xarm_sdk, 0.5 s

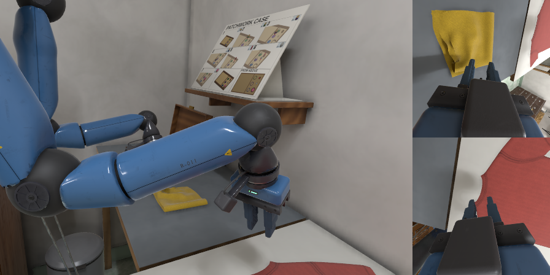R 590 -187 138, 25 23 -94, 67 -74 -1, 28. L 420 202 69, 30 -52 -80, 0 -84 55, 30. Base. Camera 376 -598 420, 21 95 -24, 98 -20 6
right.set_servo_cartesian([590.2, -186.6, 137.7, -179.7, -20.0, 42.1])
right.set_gripper_position(250)
left.set_servo_cartesian([420.2, 201.9, 69.2, 145.4, -14.6, 10.0])
left.set_gripper_position(271)
base.move(0.0, 0.0, 0.0)

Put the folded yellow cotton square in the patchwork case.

right.set_servo_cartesian([590.3, -186.7, 137.6, -179.7, -20.0, 42.1])
left.set_servo_cartesian([419.6, 164.3, 70.6, 161.7, -10.9, -7.7])
